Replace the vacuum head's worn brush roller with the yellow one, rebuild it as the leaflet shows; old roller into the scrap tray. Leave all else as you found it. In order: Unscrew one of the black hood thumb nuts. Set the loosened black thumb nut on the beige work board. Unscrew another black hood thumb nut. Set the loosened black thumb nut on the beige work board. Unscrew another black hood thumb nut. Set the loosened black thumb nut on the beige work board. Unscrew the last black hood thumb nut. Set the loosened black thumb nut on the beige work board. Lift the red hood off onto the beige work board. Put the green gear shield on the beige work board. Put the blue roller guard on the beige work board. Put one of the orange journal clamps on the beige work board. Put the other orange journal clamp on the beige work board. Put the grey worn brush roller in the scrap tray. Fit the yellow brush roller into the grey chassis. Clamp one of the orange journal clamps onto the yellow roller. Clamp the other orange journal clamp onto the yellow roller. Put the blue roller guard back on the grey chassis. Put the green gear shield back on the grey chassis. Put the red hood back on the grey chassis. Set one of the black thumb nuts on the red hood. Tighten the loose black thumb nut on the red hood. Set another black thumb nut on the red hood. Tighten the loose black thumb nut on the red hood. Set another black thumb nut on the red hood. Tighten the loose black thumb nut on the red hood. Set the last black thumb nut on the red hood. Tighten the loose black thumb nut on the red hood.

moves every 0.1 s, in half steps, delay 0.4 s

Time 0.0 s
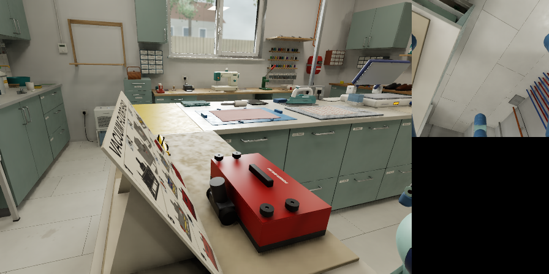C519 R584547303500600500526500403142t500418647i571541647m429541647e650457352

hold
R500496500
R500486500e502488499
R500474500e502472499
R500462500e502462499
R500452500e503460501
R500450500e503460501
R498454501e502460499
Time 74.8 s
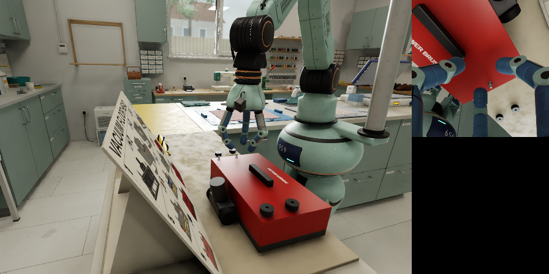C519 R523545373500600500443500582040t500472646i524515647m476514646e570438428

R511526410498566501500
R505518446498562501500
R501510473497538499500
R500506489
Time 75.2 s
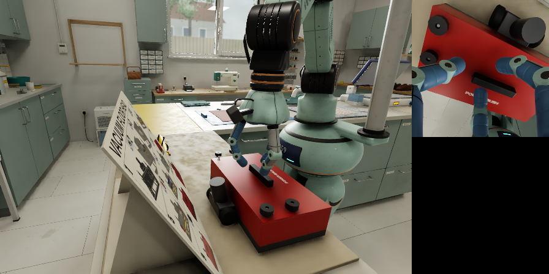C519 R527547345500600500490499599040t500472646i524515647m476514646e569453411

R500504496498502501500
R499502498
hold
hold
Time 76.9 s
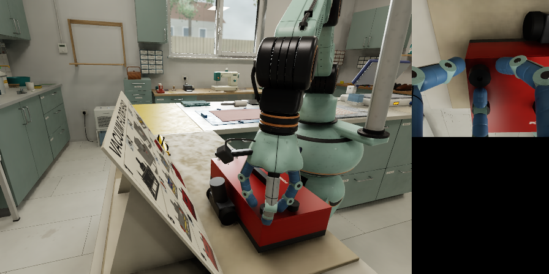C519 R527560335500600500525500597040t500472646i524515647m476513646e567463404

Rt500505500i496497500m504498500
Ri496497500
Rt500504500i496497500m504498500
Rt500505500i495498500m504498500
Rt500499500i495498500m499500500
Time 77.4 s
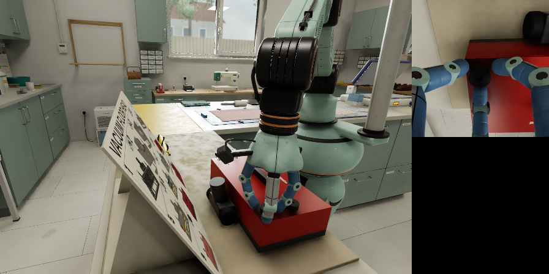C519 R527560335500600500525501597027t500479646i519511647m481511646e567463404

R500500500502476499500t500502499i497499499m503498499
R500500500502432499500t500507497i491495495m509495496
R500500500500400500500t500511496i489493493m513493494
R500498500500392500500t500511495i489491493m513493493
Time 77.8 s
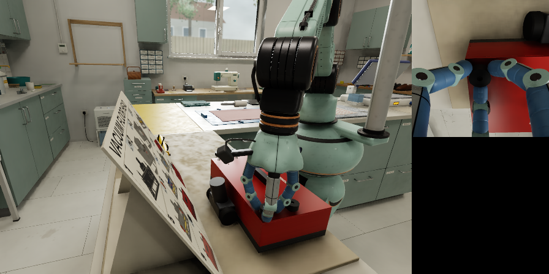C519 R527560335500600500523500597023t500480647i515509647m482510647e567463404

R500498500500388500500t500512494i488490492m514492492
R500498500500390500500t500513494i486489491m515492492
R501498502500388500500
R501498502500390500500
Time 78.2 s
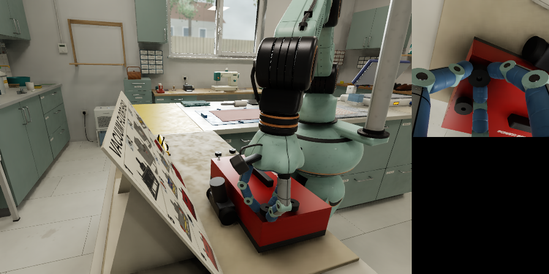C519 R527560335500600500462500593020t500482646i514509646m484509646e567463404

R501498502500390500500i487488491
R501498502500388500500
R501498502500390500500
R499498503500388500500
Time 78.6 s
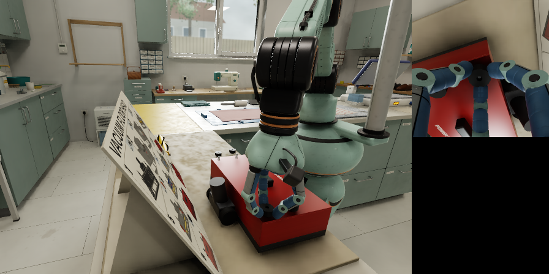C519 R527560334500600500403500525019t500482646i514509646m485509646e567463404

R499498503500390500500
R499498503502388499500m512490493
R499498503502388499500
R499498503500390500500
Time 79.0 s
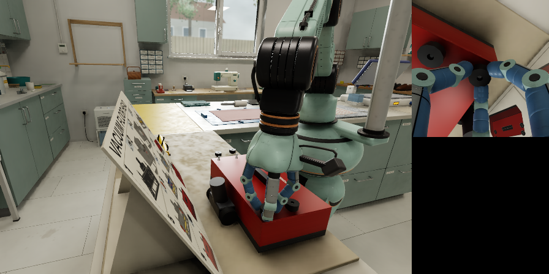C519 R527560334500600499416500446019t500482646i515508646m486510646e567463404

R499498503500390500500
R499498503501390502500
R497498503501388502500
R497498503500388500500
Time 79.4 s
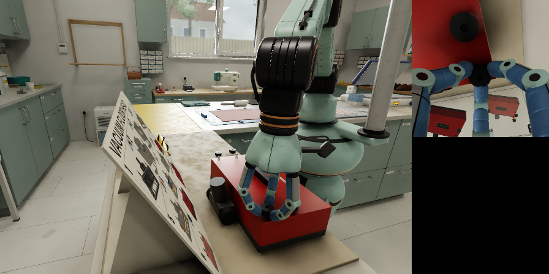C519 R527560334500600500473500404019t500482646i515509646m486509646e567463404

R497498503500390500500
R495498504500390500500
R497498503500390500500i486487490
R496498502500390500500
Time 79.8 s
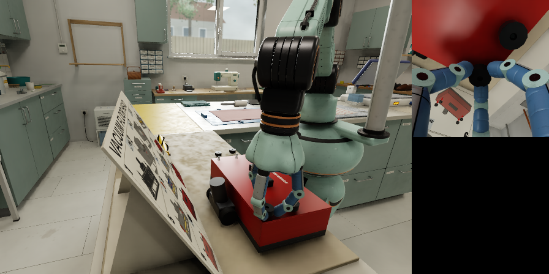C519 R527560334500600500562500421019t500482646i515509646m485510646e567463404

R498498501501388502500
R498498501501388502500
R498498501500390500500
R497498499500388500500
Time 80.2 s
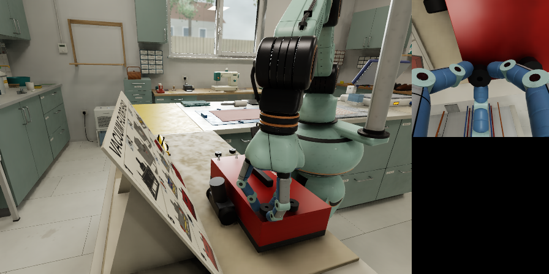C519 R527560335500600500598500481019t500482646i514509646m485510646e567463404

R497498499500414500500i487487491m513490492
R497498499500458500500
hold
hold
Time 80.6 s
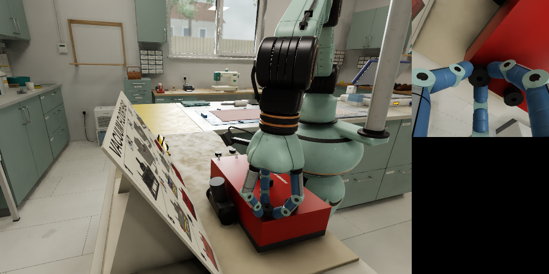C519 R527560335500600500580500560019t500482646i514509646m485509646e567463404

R499498498t500510496i490491494m510492495
Rt500503498i497496498m503497498
R500498500500504500500t500499500i501500500m499501500
R500498500500514500500t500497500i503501500m497501500
R500498500500550500500t500495500i504502500m496502500
R502500499500588500500t500493500i507504500m494503500
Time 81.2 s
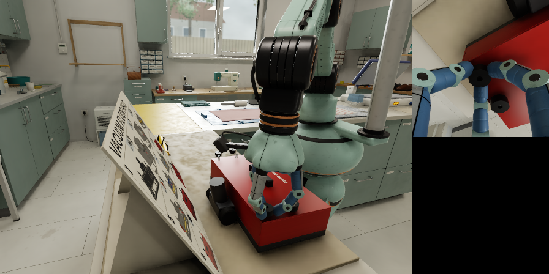C519 R527560335500600500568500574020t500482646i515509646m484510646e567463404

R502500499500606500500t500495500i505503500
R500500500500608500500t500498500m497501500
R500500500500610500500m499500500
R500500500500610500500
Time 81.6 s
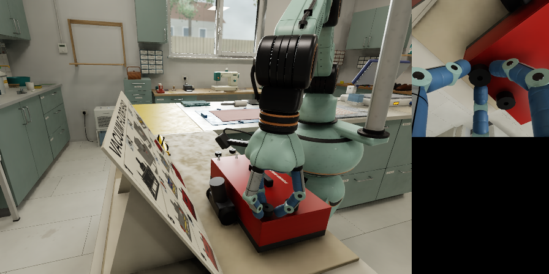C519 R527560335500600500593500536033t500475647i520512646m479513646e567463404

R500500500500608500500
R500500500500608500500
R500502500500612500500
R500502500500610500500
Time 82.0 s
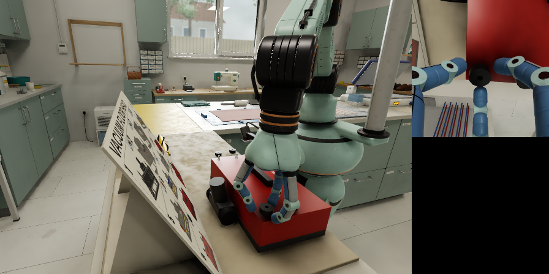C519 R527559335500600500594500466036t500474647i522513646m477513647e567463404

R500500500500610500500
R500500500500610500500
R500500500500610500500
R500500500500608500500
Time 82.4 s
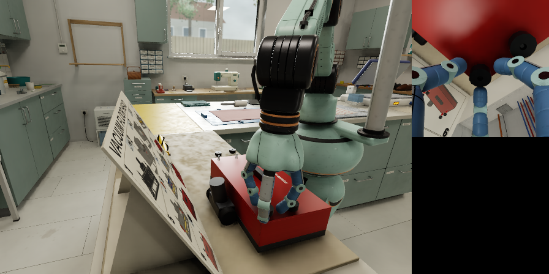C519 R527560335500600500540500408036t500474647i522513646m477513647e567463404

R500500500500610500500
R500500500500608500500
R498500501498610501500
R498500501498610501500
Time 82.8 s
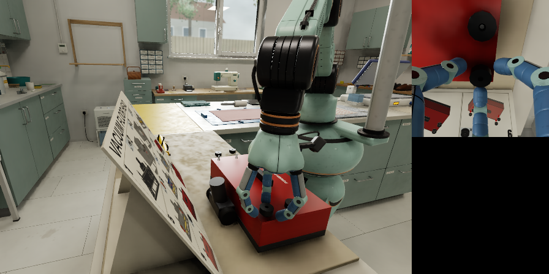C519 R527560335500600500459500409036t500474647i522513646m477513647e567463404

R500498500500610500500
R500500500500608500500
R500500500500612500500
R500500500498610501500
